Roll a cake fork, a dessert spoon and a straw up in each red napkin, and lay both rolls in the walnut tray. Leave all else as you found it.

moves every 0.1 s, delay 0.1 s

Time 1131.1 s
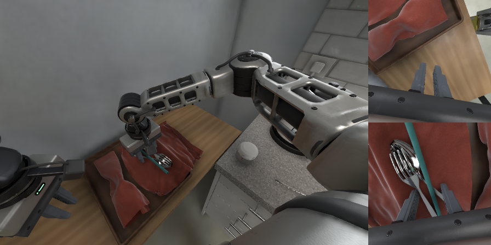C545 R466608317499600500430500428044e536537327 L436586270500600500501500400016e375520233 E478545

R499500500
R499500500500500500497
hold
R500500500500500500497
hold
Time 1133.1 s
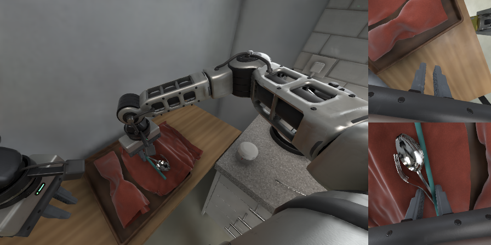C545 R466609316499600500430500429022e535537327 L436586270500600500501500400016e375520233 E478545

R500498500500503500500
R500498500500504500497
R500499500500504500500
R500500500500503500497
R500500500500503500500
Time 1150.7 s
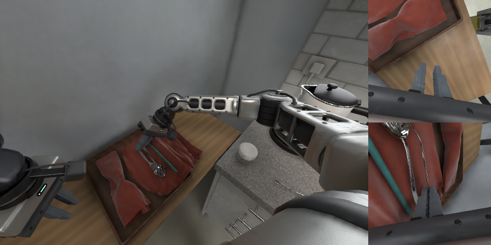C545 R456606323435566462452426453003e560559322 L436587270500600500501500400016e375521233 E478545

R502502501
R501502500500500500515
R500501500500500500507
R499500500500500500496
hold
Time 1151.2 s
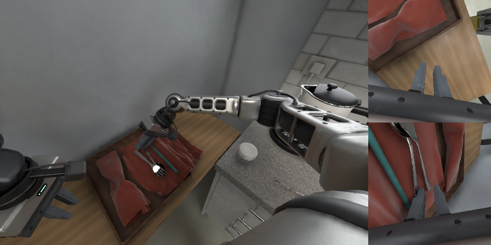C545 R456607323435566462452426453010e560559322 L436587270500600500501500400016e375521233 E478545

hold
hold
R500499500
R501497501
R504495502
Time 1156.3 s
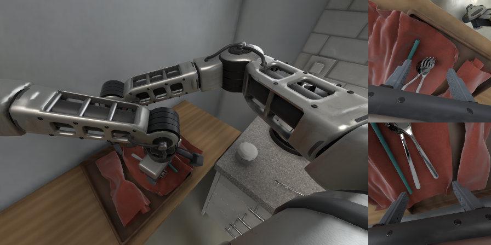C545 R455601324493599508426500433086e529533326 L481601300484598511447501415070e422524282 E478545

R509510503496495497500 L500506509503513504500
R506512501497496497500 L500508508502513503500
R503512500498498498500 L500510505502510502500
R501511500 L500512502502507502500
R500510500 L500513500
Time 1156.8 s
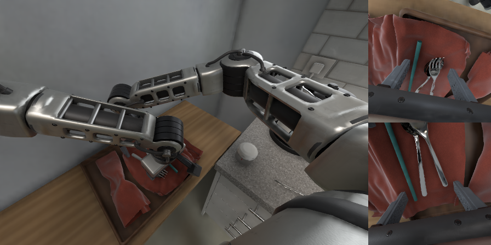C545 R458607324496600503430500429090e530536326 L481606304481596519430501428075e425525283 E478545

R500507500 L500511500500501500500
R500503500 L500506500
R500501500 L500502500
hold
hold
R500500500500500500493 L500500500500500500497
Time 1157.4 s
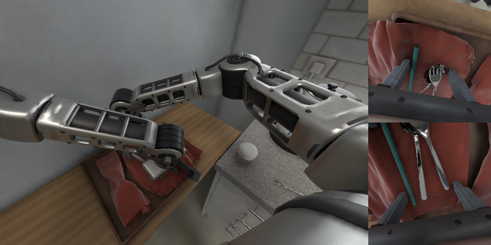C545 R458609324496600503430500429090e530537326 L481609304481596519430501429075e425527283 E478545

R500500500500500500487 L500500500500500500494
R501500501
R501500501500500500493 L500499501500500500496
R501499501
R501499501500500500494 L501500500500500500497
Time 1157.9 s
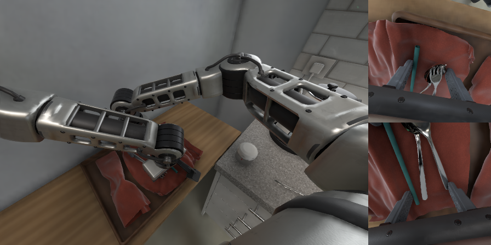C545 R458609325496600503430500429070e530537326 L481609304481596519430501429065e425527283 E478545

hold
R501500502500500500493 L500501500500500500496
hold
R501500501500500500494 L500500500500500500497
L500500500
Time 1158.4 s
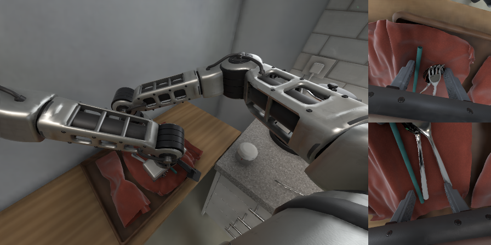C545 R458609325496600503430500429051e531537326 L481609304481596519430500429055e426527283 E478545

R501500501500500500493 L501500501500500500497
hold
R501500501500500500494 L501500500500500500496
hold
R501500501
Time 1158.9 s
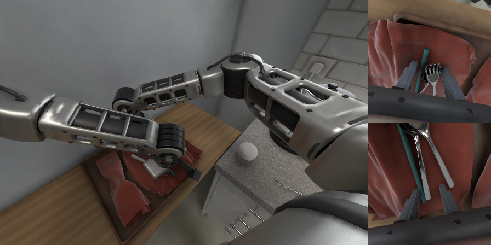C545 R459609326496600503430500429038e531537326 L481609304481596519430500429048e426527284 E478545

hold
hold
hold
R500498500 L500495500
R501496500500500500505 L500490500499499500505
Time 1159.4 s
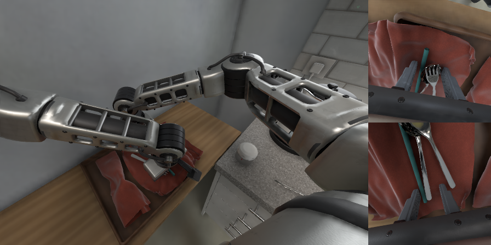C545 R459609326496600503430500429038e531537326 L481609304481596519430500429048e426527283 E478545

R501494500 L500486500
R501493500500499500500 L500484499500499500496
R500493500 L500487496499495499500
R500495499500500500506 L500491494498490497488
R501498497500500499500 L499495490498487497500
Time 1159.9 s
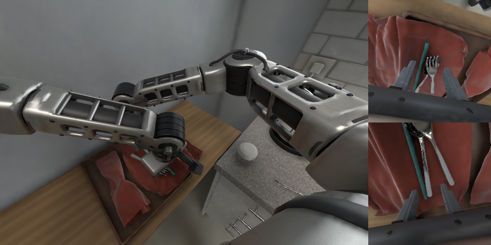C545 R459605326496600503430500428049e532535326 L481602302482597515436500423048e424523283 E478545

R502500494499500499506 L499496487498486497489
R503499491499500499500 L500498485498486497500
R504499490499500499505 L500499483498487497495
R505500490499500498500 L500499483498487497500
R505501490499500498506 L500499485498486496497e495500498
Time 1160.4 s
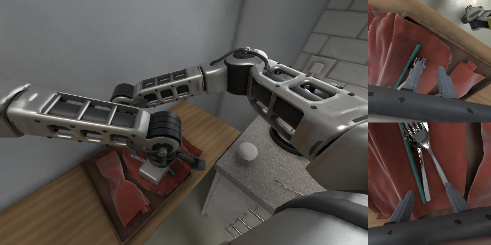C545 R461605322499600502430500428060e532535326 L481600294485599508458501409032e421524282 E478545

R504501491499500499500 L500499487498486496500
R504501494499500499500 L499500489498487496497
R503503496 L499502490498487496500
R501504498 L499504491499487496500
R501507499 L499504493500487497500
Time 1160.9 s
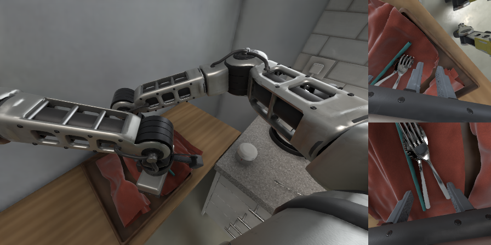C545 R463607318500600501430501428066e533536326 L481601288491600502482500402026e417526280 E478545

R501508500 L498504494499489497497
R501507500 L499504496499492498500
R500504500 L499503498500495498500
R500502500 L499502499500497499500
hold
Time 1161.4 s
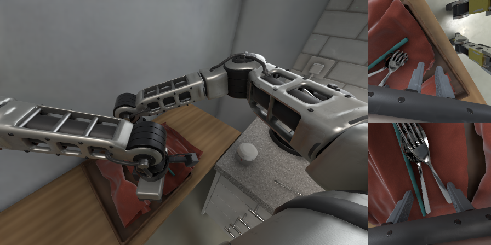C545 R463610318500600501430501428066e533537326 L480603286495600500496500400023e414528279 E478545

L500500500
hold
R500500500499500500495
R500500501
R501501503500500500495
R502501503
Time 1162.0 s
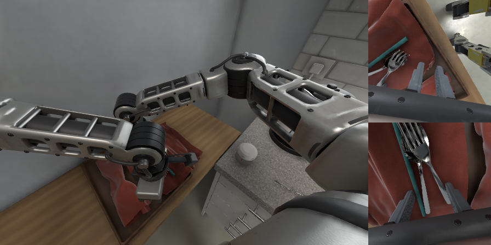C545 R463610319500600500430500428056e533537326 L480603286495600500497500400023e414528279 E478545

R503501502500500500495
R503500502
R502500502500500500495
R502499502
R502500501500500500496
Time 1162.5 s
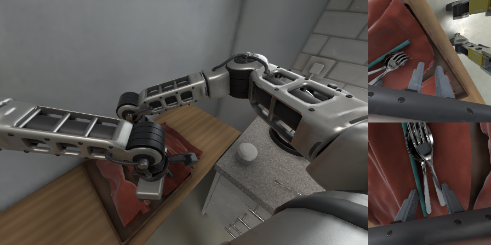C545 R465610320500600500430500428046e535537327 L480603286495600500497500400023e414528279 E478545

R502500502
R501500503500500500495
R501499503
R502499502
hold
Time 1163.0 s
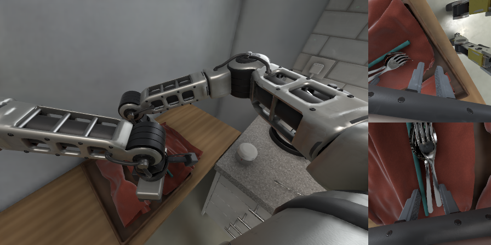C545 R466610321500600500430500428037e536537327 L480603286495600500497500400023e414528279 E478545

hold
hold
R499495500501500500504
R498489500502500501500 L500500500500500499503
R497485501502501502500 L499500500500501498500
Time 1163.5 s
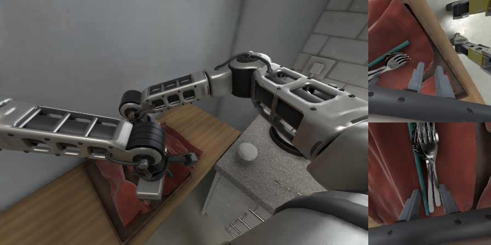C545 R466608321500600501430500428041e536536327 L480603286495600500497500400023e413528279 E478545

R497485501502502503496 L499501499500501498500
R493489501504506503500 L499501499500500498495
R488495502506511503496 L499502500500500498500
R482498502506513504500 L499502500500500498500
R479498503506513504496 L499503499
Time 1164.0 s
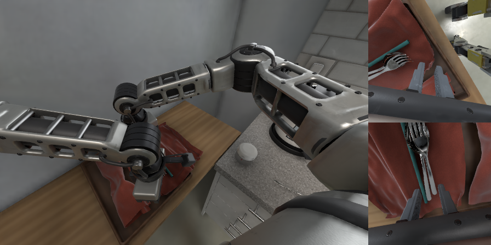C545 R461602322495599509422502437033e533533327 L480604286499600500496500400021e411529277 E478545

R478498502506513504500 L499504500
R477499502507513504496 L498505500
R478500502507513505500 L498506500
R480500501506513504497e480498493 L499506500
R483501501506514503500e479497492 L500505500
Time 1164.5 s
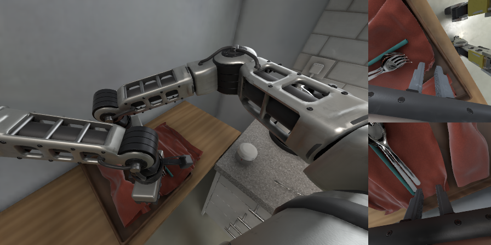C545 R449602323491597523409501459022e522533323 L479606286500600500496500400021e410531277 E478545

R485501502506514503500 L500504500
R488504502506514502500 L501505500
R490507502506513501497 L501505501
R493510501505511501507 L500505501
R496512501503509501500 L500504500
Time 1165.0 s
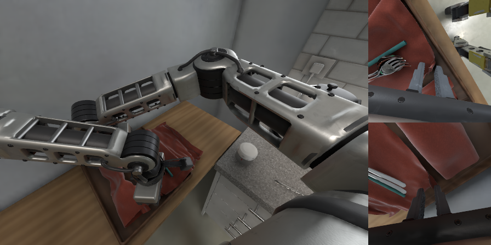C545 R442604324495593535401501484019e513534319 L479609286499600500496500400021e411532277 E478545

R499512501502505501500
R500510501501502500500 L500502500
R500506500 L500501500
hold
hold
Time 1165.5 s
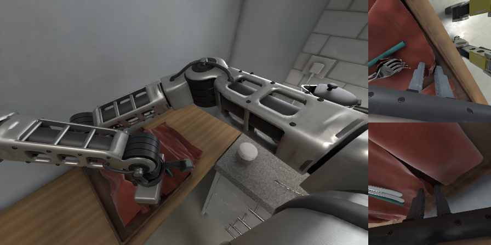C545 R442609324497593538400500491019e511537317 L479610286499600500496500400021e411533277 E478545

hold
R500501501 L500501500
R500502501 L500502500
R500503501 L500503500
R500503501 L500503500
R500503501 L500503500
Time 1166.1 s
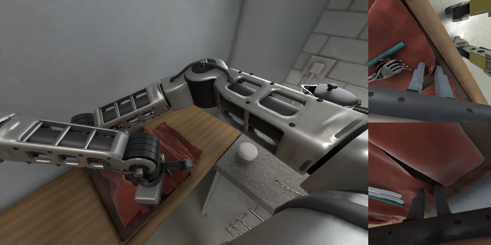C545 R442610325497593538400500491019e511537317 L479611286499600500496500400020e411533278 E478545

R500503501 L500503500
R500503501500500500495 L500503500500500500496
hold
R501503501
hold
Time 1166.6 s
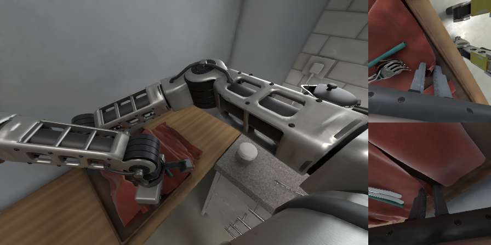C545 R442610325497593538400501491015e511537318 L479611286499600501496501400017e411533278 E478545

hold
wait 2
R500503501500500500505
hold
hold
R501503501499500500495
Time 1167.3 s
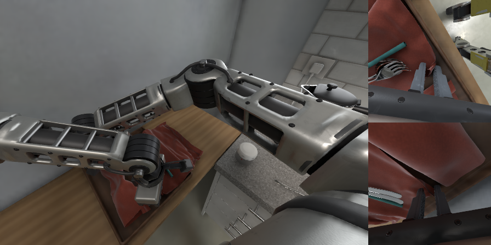C545 R442610325497592538400500490019e511537318 L479611286500600501496501400017e411533278 E478545

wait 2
R500504501
hold
R500503501
R500503501500500500505
hold
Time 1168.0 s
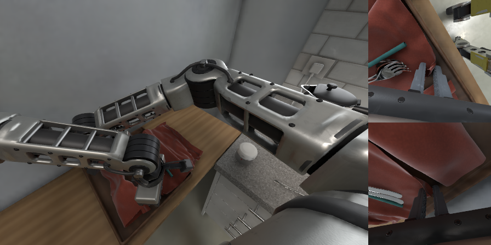C545 R442610325497593537400500490015e511537318 L479611286500600501496501400017e411533278 E478545

R500503501500500500497
hold
R500503500
hold
hold
